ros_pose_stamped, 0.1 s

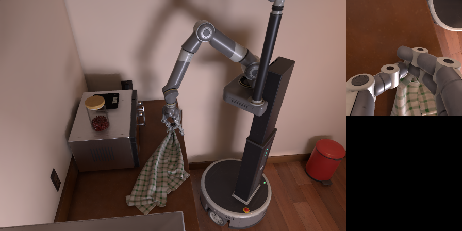R 376 402 999, 0 1 -100, -95 -30 0, 0, tips 0 -7 174, 30 -3 173, 0 14 179, -30 94 176. Camera -479 1373 2166, 50 -58 -64, -77 -64 -1
pose: {position: {x: 0.3756, y: 0.4019, z: 0.9993}, orientation: {x: -0.807, y: 0.591, z: 0.003, w: 0.005}}
gripper: {position: 0.0000}
thumb: {thumb_x: 0.0000, thumb_y: -0.0070, thumb_z: 0.1738}
index: {index_x: 0.0303, index_y: -0.0026, index_z: 0.1726}
middle: {middle_x: 0.0000, middle_y: 0.0144, middle_z: 0.1792}
ring: {ring_x: -0.0303, ring_y: 0.0944, ring_z: 0.1765}

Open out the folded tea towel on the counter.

pose: {position: {x: 0.3838, y: 0.3905, z: 0.9876}, orientation: {x: -0.806, y: 0.593, z: 0.001, w: 0.001}}
thumb: {thumb_x: 0.0000, thumb_y: 0.0068, thumb_z: 0.1667}
index: {index_x: 0.0303, index_y: -0.0025, index_z: 0.1724}
middle: {middle_x: 0.0000, middle_y: -0.0057, middle_z: 0.1711}
